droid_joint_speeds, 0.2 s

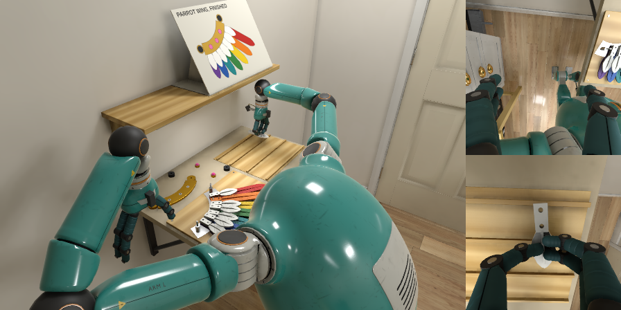R joints 88 99 -57 73 -80 88 -95, 517 -575 40, 3 0 -100, 5 -100 0, 0, tips 0 -8 129, 12 7 131, -12 7 130. L joints 111 102 -27 130 -44 115 -19, 299 288 235, 0 0 -100, 0 -100 0, 126, tips 0 75 145, 12 -74 147, -12 -74 147. Torso joints 311. Base. Camera -172 605 774, 50 -69 -53, -82 -58 -2

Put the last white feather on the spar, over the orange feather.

[-0.08, 0.25, 0.11, 1.00, 0.13, -0.08, 0.40, 1.00, 0.000, 0.000, 0.000, 0.000, 0.000, 0.000, 0.000, 0.000, 0.000, 0.00, -0.01, 0.00, 0.00, 0.00, 0.00, 0.01, 0.00, 0.000, 0.000, 0.000, 0.000, 0.000, 0.000, 0.000, 0.000, 0.000, 0.000, 0.000, 0.000, 0.00]
